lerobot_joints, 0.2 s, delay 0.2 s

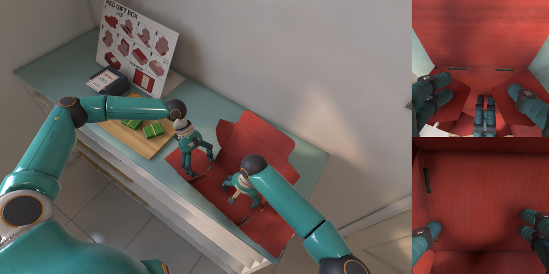R joints 98 44 -77 94 84 -81 -17, 509 -63 839, 4 1 -100, 2 100 1, 96, tips 0 -57 145, 12 56 146, -12 56 147. L joints 82 61 -63 94 110 -64 -146, 509 102 864, -8 -56 -82, 99 -14 0, 68, tips 0 43 146, 12 -42 147, -12 -42 146. Torso joints 430. Base. Camera 158 -110 1645, 49 29 -82, 59 -80 7
{"right_j1.pos": 98.2, "right_j2.pos": 44.1, "right_j3.pos": -77.4, "right_j4.pos": 93.8, "right_j5.pos": 83.8, "right_j6.pos": -81.2, "right_j7.pos": -17.5, "right_grip.pos": 76, "right_thumb_x.pos": 0.0, "right_thumb_y.pos": -57.2, "right_thumb_z.pos": 145.1, "right_index_x.pos": 11.5, "right_index_y.pos": 56.0, "right_index_z.pos": 146.5, "right_middle_x.pos": -11.5, "right_middle_y.pos": 55.6, "right_middle_z.pos": 147.1, "left_j1.pos": 82.1, "left_j2.pos": 61.3, "left_j3.pos": -63.2, "left_j4.pos": 93.6, "left_j5.pos": 109.8, "left_j6.pos": -63.7, "left_j7.pos": -145.8, "left_grip.pos": 54, "left_thumb_x.pos": 0.0, "left_thumb_y.pos": 42.7, "left_thumb_z.pos": 145.6, "left_index_x.pos": 11.5, "left_index_y.pos": -42.1, "left_index_z.pos": 146.6, "left_middle_x.pos": -11.5, "left_middle_y.pos": -41.8, "left_middle_z.pos": 146.3, "t1.pos": 430.1, "forward.pos": 0.0, "left.pos": 0.0, "turn_left.pos": 0.0}

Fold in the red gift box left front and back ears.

{"right_j1.pos": 97.4, "right_j2.pos": 44.3, "right_j3.pos": -77.8, "right_j4.pos": 93.8, "right_j5.pos": 83.0, "right_j6.pos": -80.4, "right_j7.pos": -17.8, "right_grip.pos": 77, "right_thumb_x.pos": 0.0, "right_thumb_y.pos": -60.2, "right_thumb_z.pos": 146.1, "right_index_x.pos": 11.5, "right_index_y.pos": 53.9, "right_index_z.pos": 147.4, "right_middle_x.pos": -11.5, "right_middle_y.pos": 55.7, "right_middle_z.pos": 147.1, "left_j1.pos": 88.2, "left_j2.pos": 56.6, "left_j3.pos": -68.8, "left_j4.pos": 95.7, "left_j5.pos": 102.2, "left_j6.pos": -62.7, "left_j7.pos": -132.7, "left_grip.pos": 54, "left_thumb_x.pos": 0.0, "left_thumb_y.pos": 42.3, "left_thumb_z.pos": 145.6, "left_index_x.pos": 11.5, "left_index_y.pos": -41.9, "left_index_z.pos": 146.9, "left_middle_x.pos": -11.5, "left_middle_y.pos": -41.7, "left_middle_z.pos": 146.8, "t1.pos": 429.5, "forward.pos": 0.2, "left.pos": -0.1, "turn_left.pos": 0.0}
